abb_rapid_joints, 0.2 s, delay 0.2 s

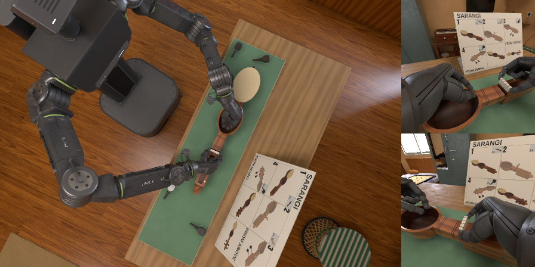R joints 111 31 -139 91 33 4 132, 604 -63 102, -9 67 -73, 99 13 0, 20, tips 12 17 104, 13 62 105, 5 38 56, -8 35 50, -18 34 45. L joints 40 24 -33 105 37 -71 64, 588 48 123, 9 -64 -77, -99 -14 0, 0, tips 13 -32 104, 14 -47 105, 5 -37 63, -8 -34 55, -18 -33 50. Torso joints 656. Base. Camera 578 -95 1095, -6 7 -100, 84 55 -1
T_ROB_R: MoveAbsJ [110.6,31.3,-139.3,91.1,33.0,3.6,132.4], vmax, fine, tool0;
T_ROB_R: g_MoveTo 19.8;
T_ROB_R: Set_thumb [11.8,17.4,104.2];
T_ROB_R: Set_index [12.6,62.0,105.3];
T_ROB_R: Set_middle [5.2,37.6,55.8];
T_ROB_R: Set_ring [-8.3,34.9,49.6];
T_ROB_R: Set_little [-17.6,33.8,45.3];
T_ROB_L: MoveAbsJ [39.9,23.7,-32.9,105.0,36.8,-71.2,64.4], vmax, fine, tool0;
T_ROB_L: g_MoveTo 0.0;
T_ROB_L: Set_thumb [12.7,-31.8,104.3];
T_ROB_L: Set_index [13.5,-47.2,105.3];
T_ROB_L: Set_middle [5.2,-36.6,62.5];
T_ROB_L: Set_ring [-8.3,-33.9,55.4];
T_ROB_L: Set_little [-17.8,-32.9,49.9];
Set_torso [655.8];
Set_base [0.0,0.0,0.0];

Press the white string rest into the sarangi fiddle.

T_ROB_R: MoveAbsJ [107.0,31.6,-136.7,90.3,32.3,2.1,130.9], vmax, fine, tool0;
T_ROB_R: g_MoveTo 4.6;
T_ROB_R: Set_thumb [12.0,23.4,103.2];
T_ROB_R: Set_index [13.3,56.0,104.4];
T_ROB_R: Set_middle [5.3,37.6,55.9];
T_ROB_R: Set_ring [-8.4,34.9,49.5];
T_ROB_R: Set_little [-17.3,33.8,45.5];
T_ROB_L: Set_thumb [12.8,-31.5,104.4];
T_ROB_L: Set_index [13.5,-47.3,105.3];
T_ROB_L: Set_middle [5.2,-36.6,62.7];
T_ROB_L: Set_ring [-8.3,-34.0,55.2];
T_ROB_L: Set_little [-17.6,-33.0,50.0];
